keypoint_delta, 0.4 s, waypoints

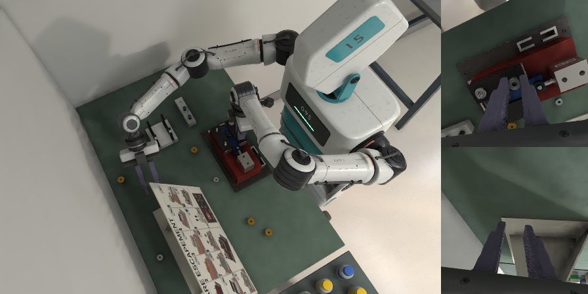R -257 1233 415, 22 75 -63, 95 0 32, 30. L 57 1162 598, 0 100 0, 24 0 -97, 18. Base. Camera 2118, -1 91 42, 100 1 0

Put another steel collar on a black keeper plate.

R500500500 L499504500496500517505500481 B500500500
